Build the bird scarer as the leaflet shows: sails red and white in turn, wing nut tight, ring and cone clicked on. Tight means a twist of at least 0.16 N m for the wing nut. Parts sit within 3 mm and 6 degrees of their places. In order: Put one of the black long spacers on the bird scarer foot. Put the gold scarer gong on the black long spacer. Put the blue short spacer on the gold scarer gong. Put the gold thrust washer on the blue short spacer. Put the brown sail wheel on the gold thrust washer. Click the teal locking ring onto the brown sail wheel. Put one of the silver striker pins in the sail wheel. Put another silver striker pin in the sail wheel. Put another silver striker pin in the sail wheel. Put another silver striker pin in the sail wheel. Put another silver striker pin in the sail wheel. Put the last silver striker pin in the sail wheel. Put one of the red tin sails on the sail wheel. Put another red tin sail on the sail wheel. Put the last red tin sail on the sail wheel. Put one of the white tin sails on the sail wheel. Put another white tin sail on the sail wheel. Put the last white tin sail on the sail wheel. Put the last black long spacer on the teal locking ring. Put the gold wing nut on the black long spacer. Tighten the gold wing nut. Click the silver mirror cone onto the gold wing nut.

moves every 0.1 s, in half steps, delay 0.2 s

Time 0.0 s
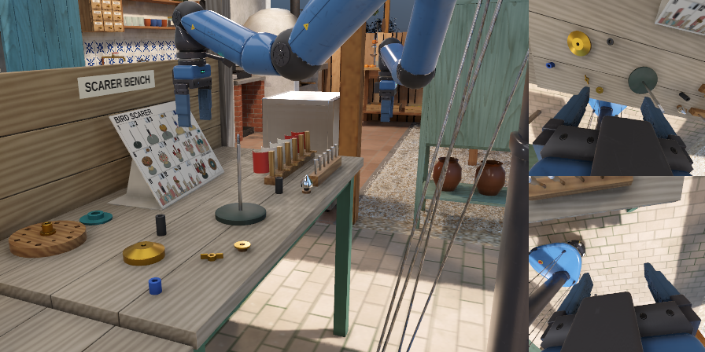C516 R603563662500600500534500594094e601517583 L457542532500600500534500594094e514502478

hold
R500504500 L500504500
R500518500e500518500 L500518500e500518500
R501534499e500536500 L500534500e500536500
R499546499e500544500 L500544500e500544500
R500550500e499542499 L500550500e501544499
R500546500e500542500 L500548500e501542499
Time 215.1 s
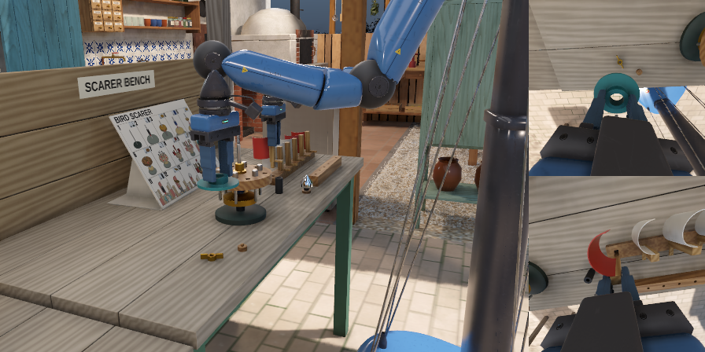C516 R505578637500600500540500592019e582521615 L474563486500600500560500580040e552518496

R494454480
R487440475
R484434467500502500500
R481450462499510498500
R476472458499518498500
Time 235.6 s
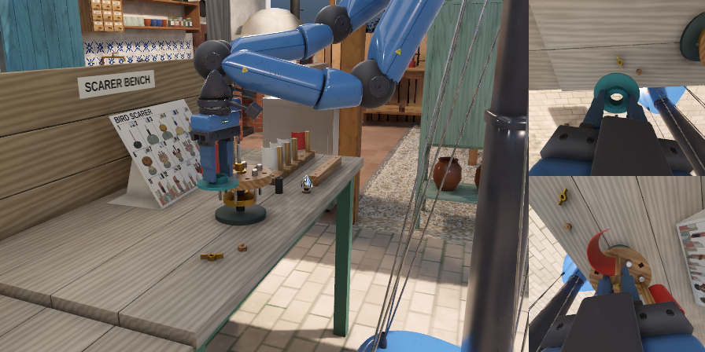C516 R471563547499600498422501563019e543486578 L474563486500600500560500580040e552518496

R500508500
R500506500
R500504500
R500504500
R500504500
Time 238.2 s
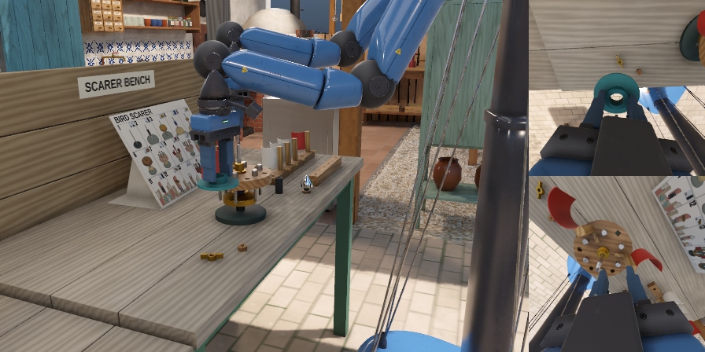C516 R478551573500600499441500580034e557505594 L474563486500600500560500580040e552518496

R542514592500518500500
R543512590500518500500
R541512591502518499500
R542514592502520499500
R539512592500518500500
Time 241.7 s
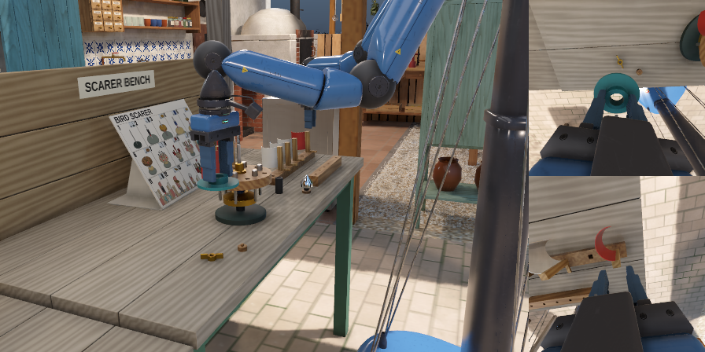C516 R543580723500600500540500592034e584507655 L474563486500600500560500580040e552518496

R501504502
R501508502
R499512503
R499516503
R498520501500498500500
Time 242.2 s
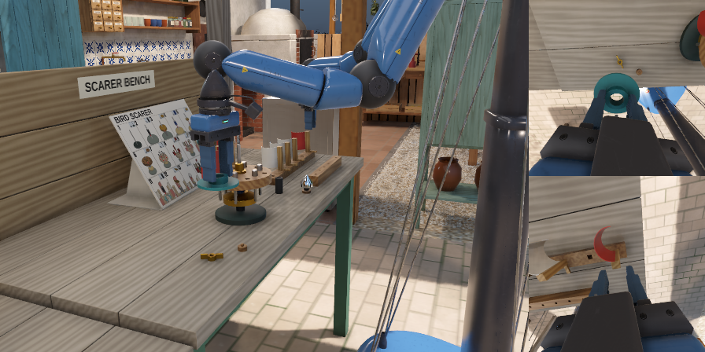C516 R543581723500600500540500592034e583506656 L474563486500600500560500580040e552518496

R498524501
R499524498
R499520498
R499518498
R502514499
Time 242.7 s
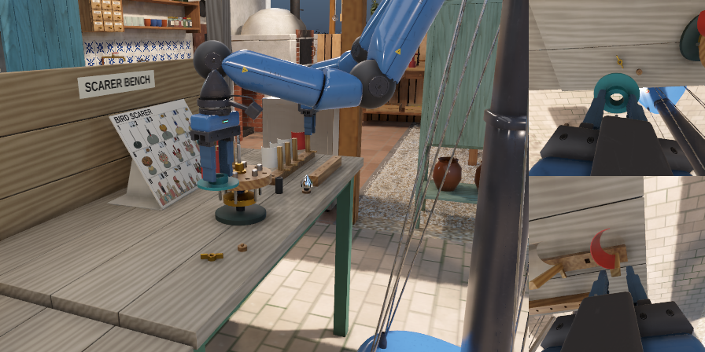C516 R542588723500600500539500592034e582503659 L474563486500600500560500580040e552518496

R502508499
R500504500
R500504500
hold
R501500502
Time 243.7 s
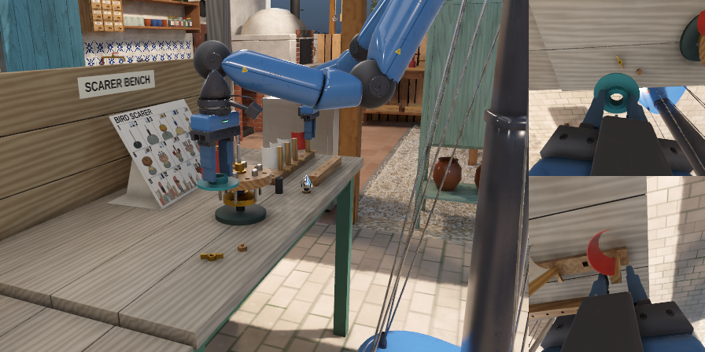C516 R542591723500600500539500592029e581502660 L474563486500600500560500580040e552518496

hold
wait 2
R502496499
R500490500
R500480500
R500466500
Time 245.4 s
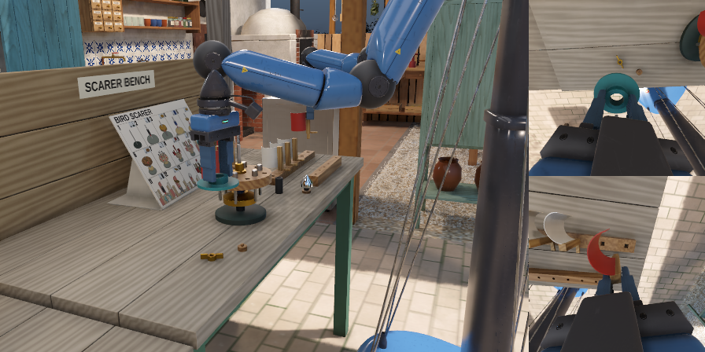C516 R542568713500600501504499600019e587513646 L474563486500600500560500580040e552518496

R494478456500462500500
R491486455500466500500
R495494472500480500500
hold
hold
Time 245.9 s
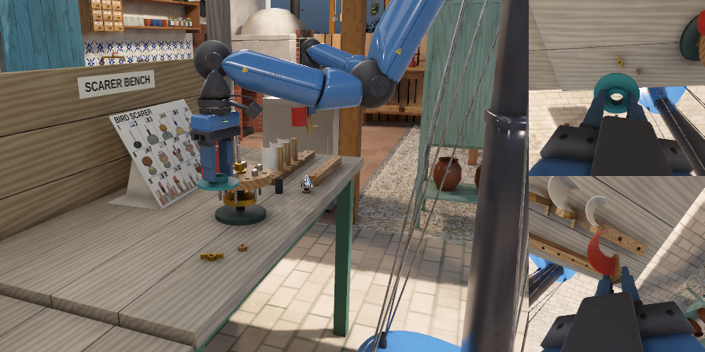C516 R541562702500600501471499596019e589517639 L474563486500600500560500580040e552518496

hold
hold
R490498475500484500500
R481498448500468500500
R479498434500462500500
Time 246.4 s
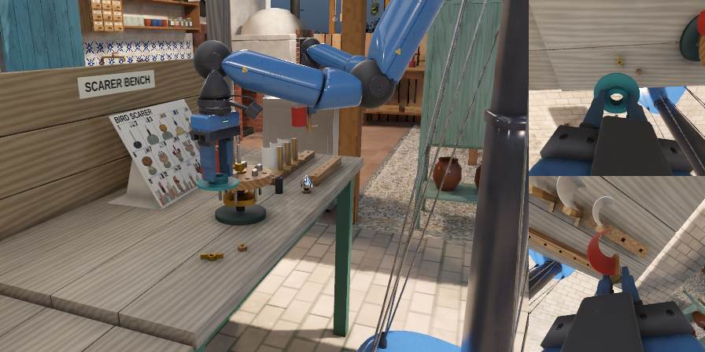C516 R541562701500600500469500595019e589518638 L474563487500600500560500580040e552518496

R482496432499462498500
R480496436499464498500
R476498441498464501500
R476500444498464501500
R477502443500462500500
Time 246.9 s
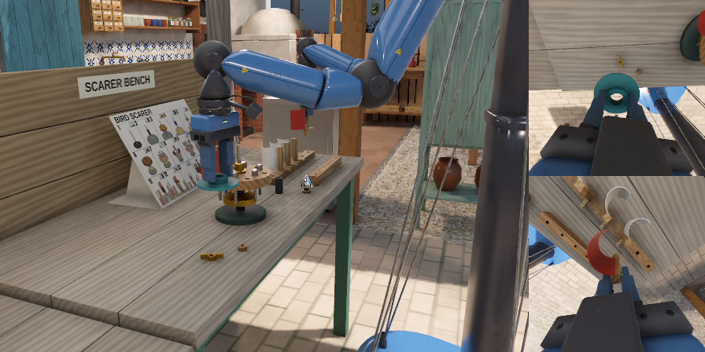C516 R535561683501600501437500578019e591521628 L474563486500600500560500580040e552518496

R478502440500462500500
R480502439498464501500
R481502438498464501500
R480500439500462500500
R482500442500464500500
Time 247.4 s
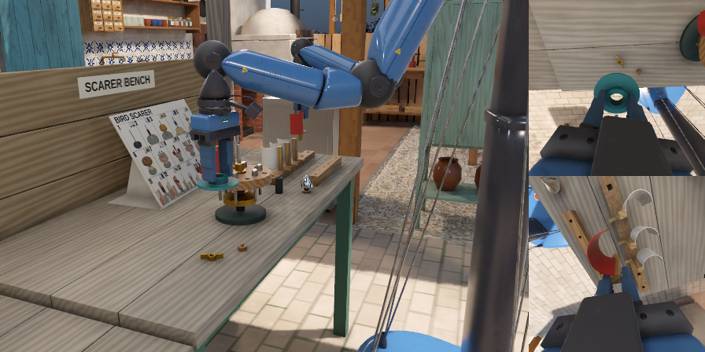C516 R529562667500600500414500551019e593523621 L474563486500600500560500580040e552518496

R483498444498464501500
R483496441497462499500
R482496439499462498500
R481496440500464500500
R481496440498464501500
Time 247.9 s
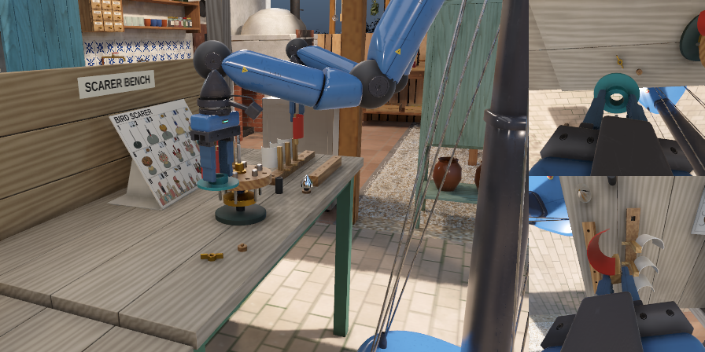C516 R524562650500600500401500517019e593524616 L474563486500600500560500580040e552518496

R481496438498464501500
R481496433500464500500
R481498433500464500500
R480500436498462501500
R480498436498462501500
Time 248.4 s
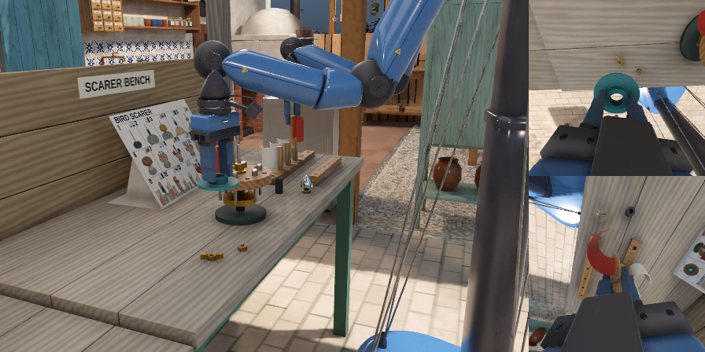C516 R519561632500600501402500481019e593524612 L474563486500600500560500580040e552518496

R480494436500464500500
R480494436500464500500
R481494438499464498500
R483494436497464499500
R482492435498462501500
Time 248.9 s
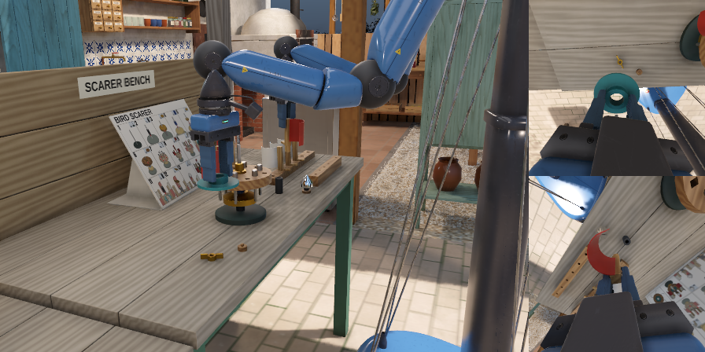C516 R513560614500600501415500448019e589524608 L474563486500600500560500580040e552518496

R482492435500462500500
R482494435500464500500
R481494433498464501500
R479492434498464501500
R480494439500462500500
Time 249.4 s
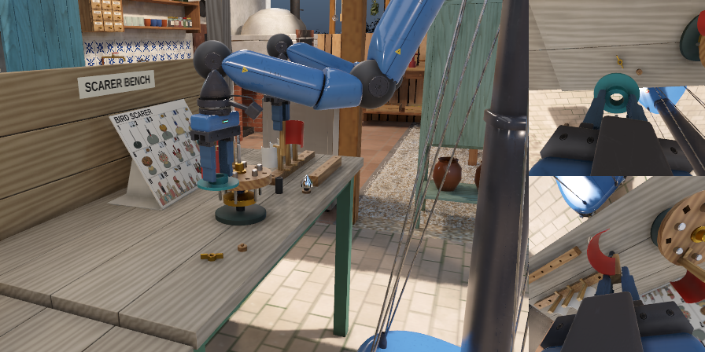C516 R508559596500600501439501421019e584522603 L474563486500600500560500580040e552518496

R480496439500464500500
R477496431499470498500
R473492422499474498500
R467490413497478499500
R463490411497480499500
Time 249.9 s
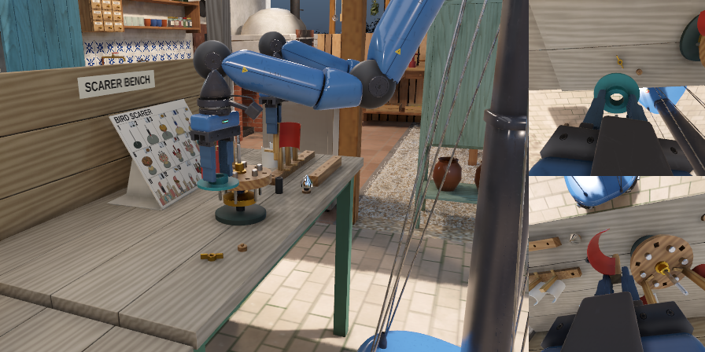C516 R502557577501600501468501405019e576518596 L474563486500600500560500580040e552518496

R469494424499482498500
R482502442499488498500
R493510469497494499500
R499514491
R501512502
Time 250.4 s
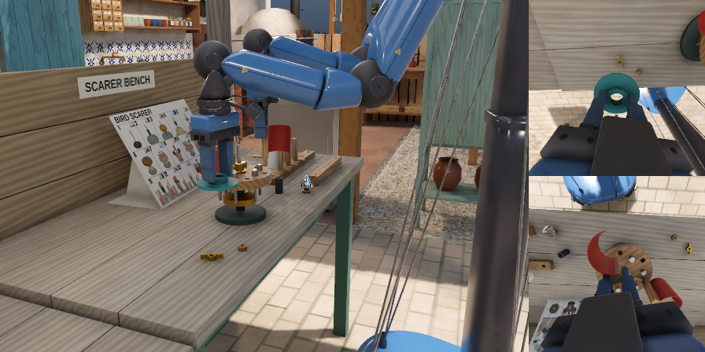C516 R495557556503600500484500401019e567511587 L473563486500600500560500580040e552518496

R502508503
hold
hold
hold
R502500499
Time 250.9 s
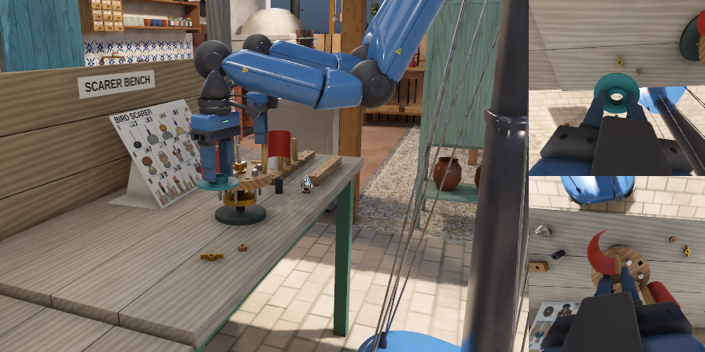C516 R495559556502600499484499401019e567512587 L474563486500600500560500580040e552518496

R502500499
R500502500
R500504500
R500506500
R500508500
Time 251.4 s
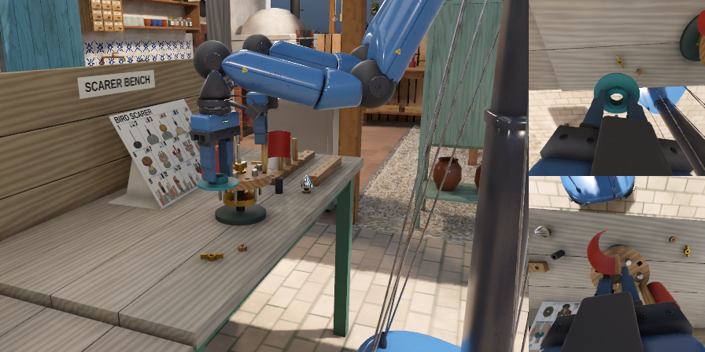C516 R495560556502600499484500401019e567512587 L474563486500600500560500580040e552518496

R500510500
R500510500
R500510500
R503510501
R503508501
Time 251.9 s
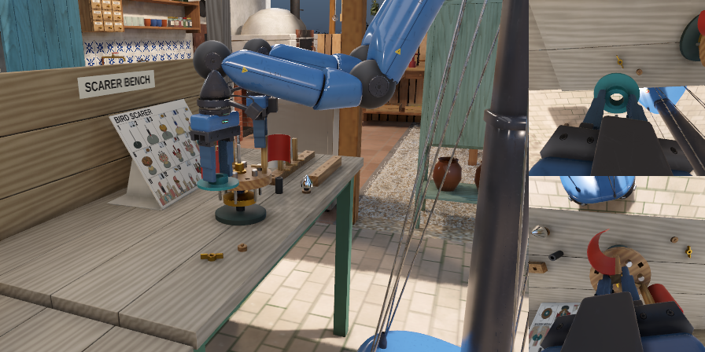C516 R495563556502600499484500401019e567512587 L474563486500600500560500580040e552518496

R500508500
R500508500
R502506499
R502506499
R502504499
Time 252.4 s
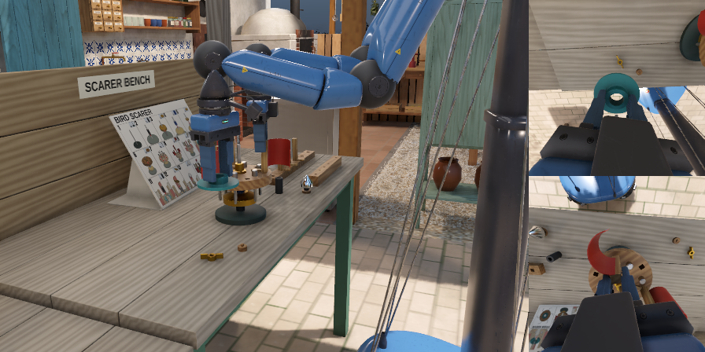C516 R495565556502600499484500401019e568512587 L474563486500600500560500580040e552518496

R502504499
R502504499
hold
R501504502
hold
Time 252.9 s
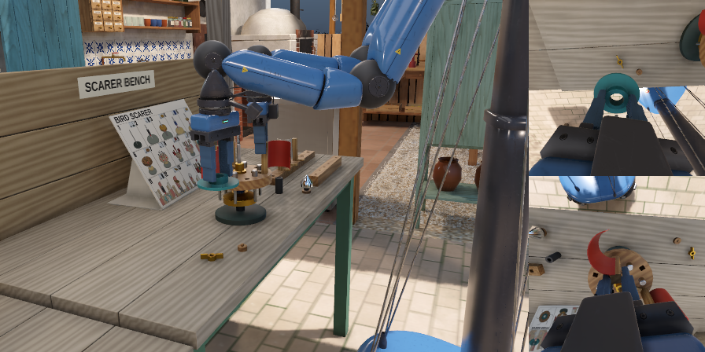C516 R495566556502600499484500401019e568512587 L474563486500600500560500580040e552518496

hold
R500500500
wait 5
R500500500
hold
R500500500500500500515
hold
hold
hold
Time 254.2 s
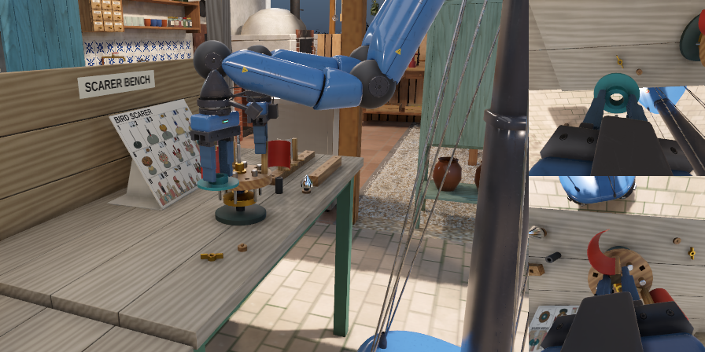C516 R495566556503600499484500401020e567512587 L474563486500600500560500580040e552518496

R500496500
R500484500
R500470500
R501452502
R505444507500502500500
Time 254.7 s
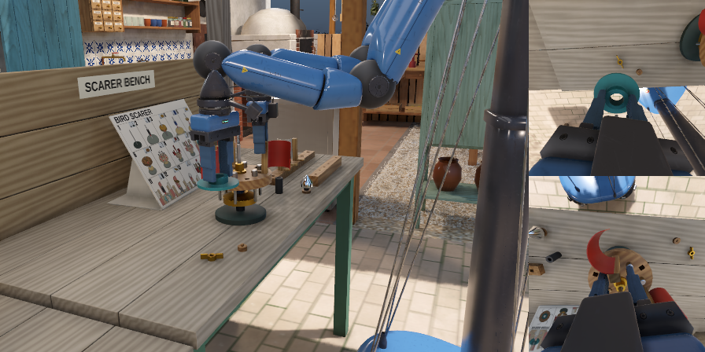C516 R495564556502600499484500401034e567512587 L474563486500600500560500580040e552518496

R505458518501514502500
R506480533503528501500
R507494541503534501500
R509502545501534502500
R511504551501534502500
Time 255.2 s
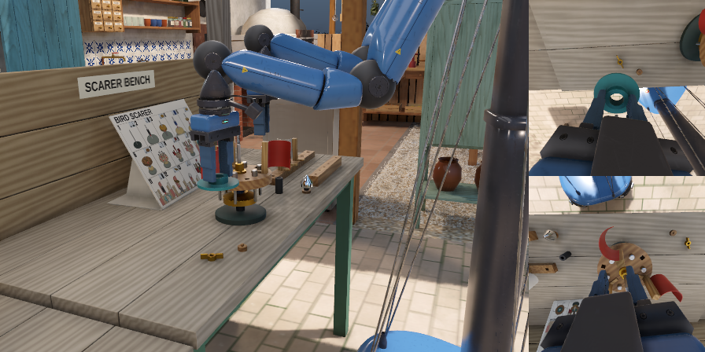C516 R496554561501600500470500405034e569513590 L474563486500600500560500580040e552518496

R513504554501534502500
R511504548500534500500
R511506541500536500500
R514506541500536500500
R514506541500530500500
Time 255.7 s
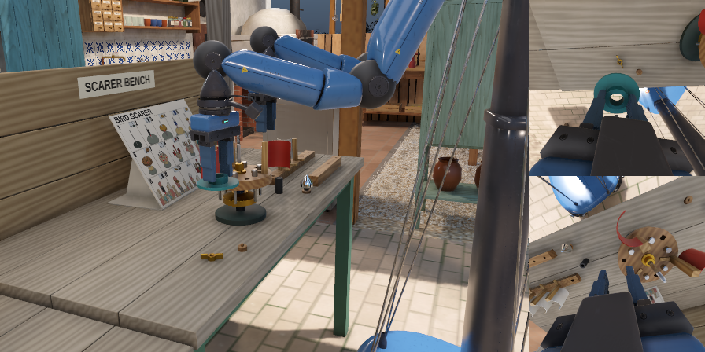C516 R499555575500600500440500420034e574517596 L474563486500600500560500580040e552518496

R507502524500516500500
R505500507
hold
hold
hold
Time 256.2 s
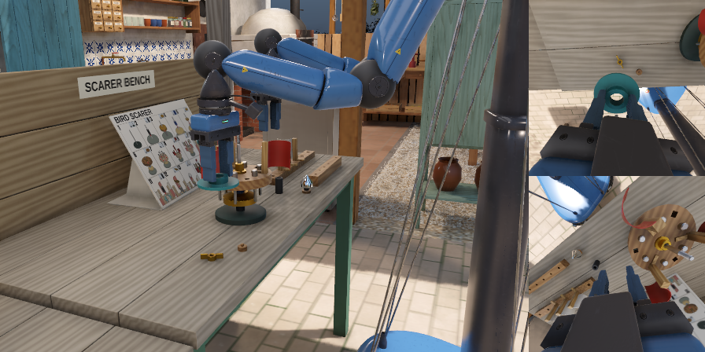C516 R501556582500600500427500432034e576518598 L474563486500600500560500580040e552518496

R499500503500504500500
R505502521500516500500
R508504540500528500500
R510504546500534500500
R511506548500536500500
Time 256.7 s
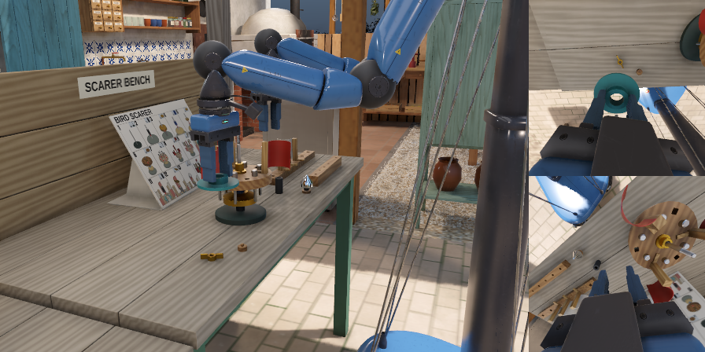C516 R501556585500600500421500439034e578519600 L474563486500600500560500580040e552518496

R510508546500534500500
R510508546502534499500
R510508546502536499500
R510508546500536500500
R513506547500534500500
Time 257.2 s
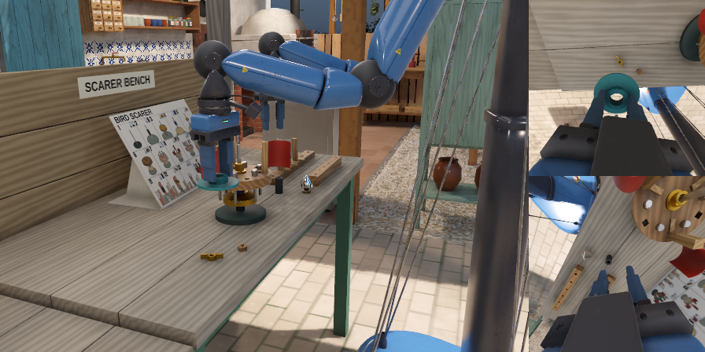C516 R504558598500600500405500469034e581521604 L474563486500600500560500580040e552518496

R514506549501534502500
R514506549501534502500
R514506549500534500500
R514506549502534499500
R514508549502534499500
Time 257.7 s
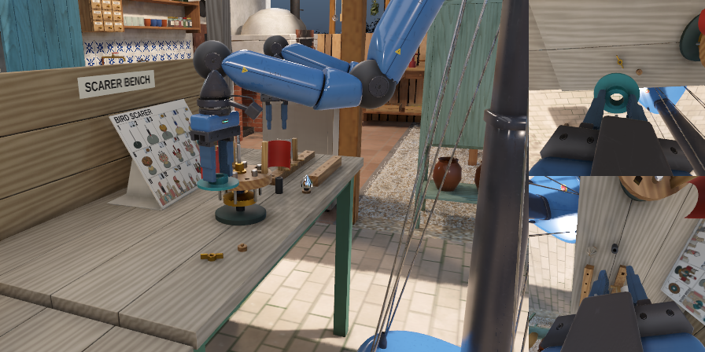C516 R507560611500600500400500502034e585522608 L474563486500600500560500580040e552518496

R513510547500534500500
R512508545500536500500
R511506544500536500500
R509506545500534500500
R509506545500534500500
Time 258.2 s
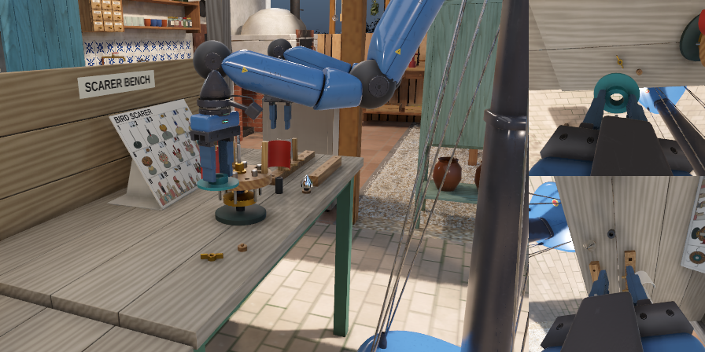C516 R510562625500600500407500536034e587523612 L474563486500600500560500580040e552518496

R512506545502534499500
R515506550502534499500
R518506551500534500500
R518504551500536500500
R517504549501536502500
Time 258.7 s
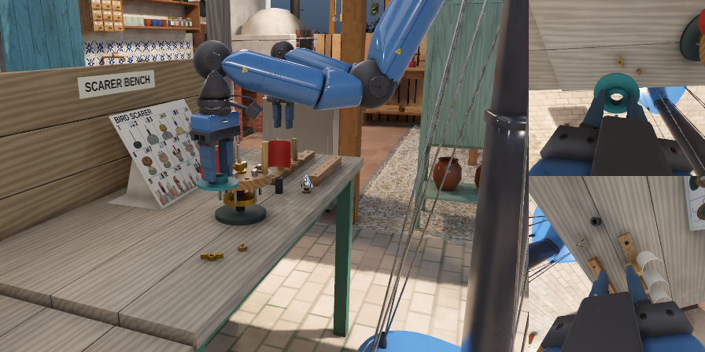C516 R514564638500600500423500564034e588523615 L474563486500600500560500580040e552518496

R515506546501534502500
R515510546502534499500
R515510546502534499500
R513508547500534500500
R513506547500534500500
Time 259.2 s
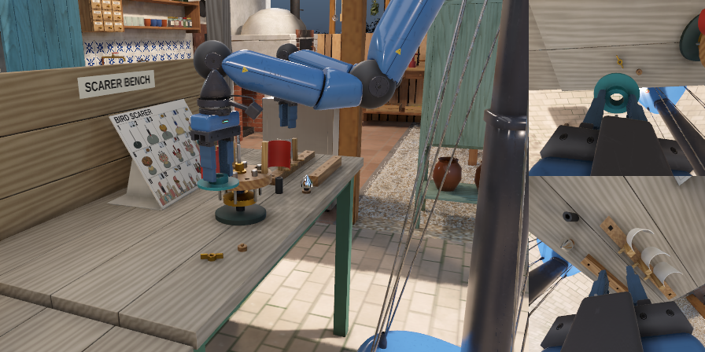C516 R518567651500600500450500586034e589523618 L474563486500600500560500580040e552518496

R513504547500534500500
R513504547500534500500
R513504547500536500500
R513504547502536499500
R516506547502534499500
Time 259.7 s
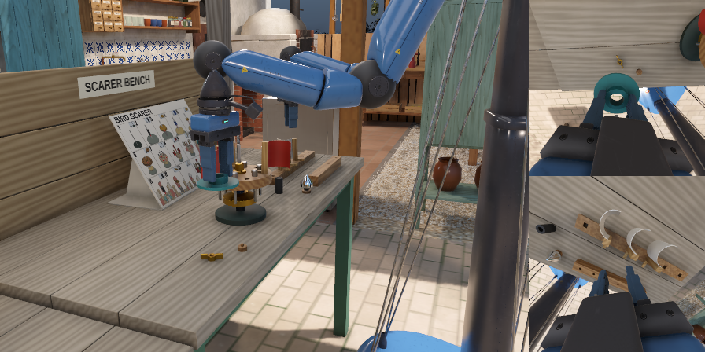C516 R521568665500600499481501598034e588521623 L474563486500600500560500580040e552518496

R516508547501534502500
R513508547501534502500
R513508547500534500500
R513510547500534500500
R513508540500536500500
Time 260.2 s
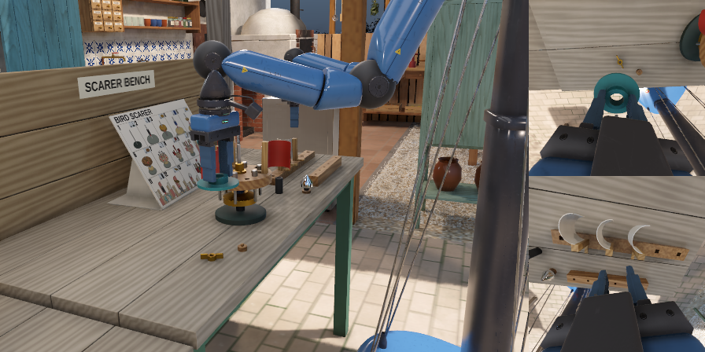C516 R525570678500600500515500599034e587520629 L474563486500600500560500580040e552518496

R510510532502534499500
R506524523502520499500
R506534515
R504530509
R501520504
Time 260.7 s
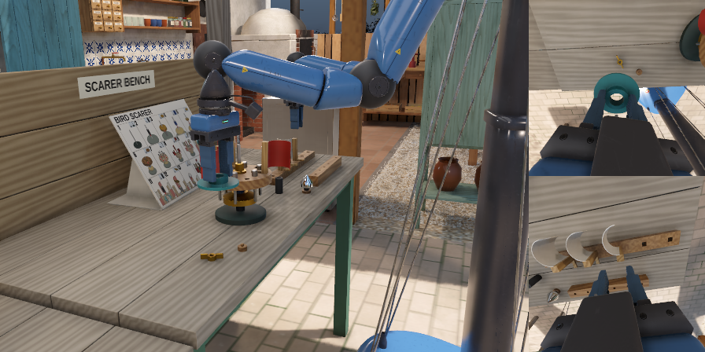C516 R527576687500600500540500592034e585518633 L474563486500600500560500580040e552518496

R500512500
R500508500
hold
hold
hold
